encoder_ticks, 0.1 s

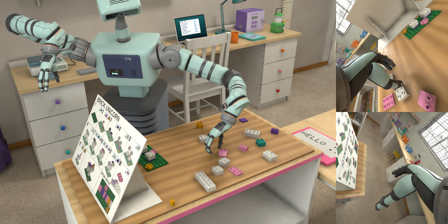R joints 135 74 -96 116 -118 86 -132, 515 -151 333, 3 0 -100, 100 0 3, 81, tips 13 -10 103, 18 89 104, 3 89 105. L joints 12 72 8 89 120 -79 -21, 482 476 78, 2 -4 -100, -78 63 -4, 41, tips 12 -13 104, 21 -66 105, 5 -66 105. Torso joints 174. Base. Camera 1596 545 797, -87 -20 -45, -20 98 -4
3583,2886,960,3372,700,3021,551,81,13,-10,103,18,89,104,3,89,105,2184,2867,2141,3060,3415,1151,1814,41,12,-13,104,21,-66,105,5,-66,105,174,0,0,2048

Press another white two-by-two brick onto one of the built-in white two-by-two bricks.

3583,2886,960,3372,700,3022,550,81,13,-10,103,18,89,104,3,89,105,2206,2862,2137,2981,3431,1124,1762,41,13,-13,104,21,-66,105,5,-66,105,174,0,0,2048
